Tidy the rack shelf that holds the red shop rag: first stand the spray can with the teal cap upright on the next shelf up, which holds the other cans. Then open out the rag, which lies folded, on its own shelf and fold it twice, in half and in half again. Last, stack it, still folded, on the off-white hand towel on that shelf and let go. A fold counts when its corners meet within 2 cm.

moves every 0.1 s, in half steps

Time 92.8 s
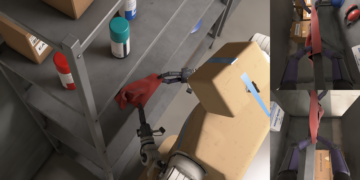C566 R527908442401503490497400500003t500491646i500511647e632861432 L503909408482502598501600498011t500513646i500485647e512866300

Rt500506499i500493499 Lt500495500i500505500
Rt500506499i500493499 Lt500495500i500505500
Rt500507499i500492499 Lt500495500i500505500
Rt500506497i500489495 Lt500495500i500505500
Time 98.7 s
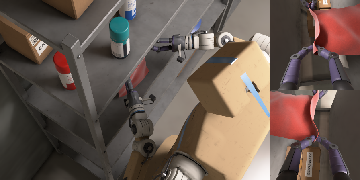C566 R510850455400507497493400500000t500493647i500505646e633856444 L486850420472507596502600493000t500506647i500490648e489856300

R453444535501506501500 L451442537501488499500e473480552
R469462521500504500500 L469462521e484486534
hold
L501494496
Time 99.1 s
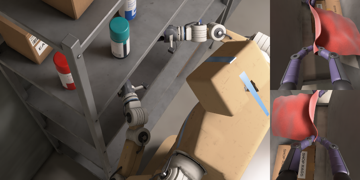C566 R503843460400507500493400501000t500493647i500505646e625856450 L479843426467507594503600493000t500506647i500490648e485853307

hold
hold
hold
hold
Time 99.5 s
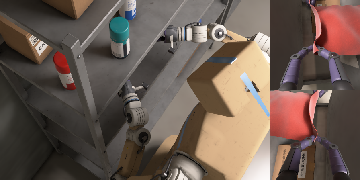C566 R503843460400507500493400500000t500493647i500505646e625856450 L479843426467507594503600494000t500506647i500490648e485853307

hold
hold
hold
hold
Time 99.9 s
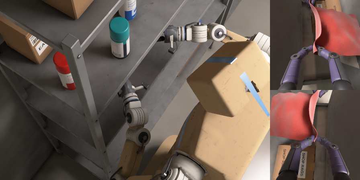C566 R503843460400507500493400500000t500493647i500505646e625856450 L479843426467507594503600494000t500506647i500490648e485853307

hold
hold
hold
hold
